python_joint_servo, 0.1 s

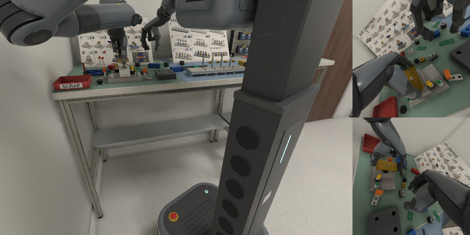R joints 93 60 -98 111 -116 43 -122, 509 -29 987, 0 0 -100, 88 47 0, 36, tips 17 20 124, 26 73 125, 6 73 125, -13 40 66. L joints 28 55 -48 126 31 -68 48, 521 113 950, -1 0 -100, -93 36 1, 76, tips 16 -2 124, 28 -94 126, 6 -95 125, -14 -42 56. Torso joints 710. Base. Camera -278 454 1104, 68 -55 -48, -63 -78 1
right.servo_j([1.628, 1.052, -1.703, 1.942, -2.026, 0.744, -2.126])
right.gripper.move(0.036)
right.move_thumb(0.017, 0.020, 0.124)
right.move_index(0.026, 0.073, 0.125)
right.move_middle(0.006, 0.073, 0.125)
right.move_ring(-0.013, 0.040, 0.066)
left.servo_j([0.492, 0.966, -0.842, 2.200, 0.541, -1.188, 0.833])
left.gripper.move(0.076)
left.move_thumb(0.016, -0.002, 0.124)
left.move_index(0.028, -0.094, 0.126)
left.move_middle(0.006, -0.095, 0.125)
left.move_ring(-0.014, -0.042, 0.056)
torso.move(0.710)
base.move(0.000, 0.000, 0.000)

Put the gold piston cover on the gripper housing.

right.gripper.move(0.037)
right.move_thumb(0.017, 0.021, 0.124)
right.move_middle(0.006, 0.074, 0.125)
left.servo_j([0.480, 0.957, -0.855, 2.183, 0.519, -1.169, 0.832])
left.gripper.move(0.061)
left.move_thumb(0.018, -0.023, 0.125)
left.move_index(0.027, -0.083, 0.126)
left.move_middle(0.006, -0.084, 0.125)
left.move_ring(-0.013, -0.043, 0.056)
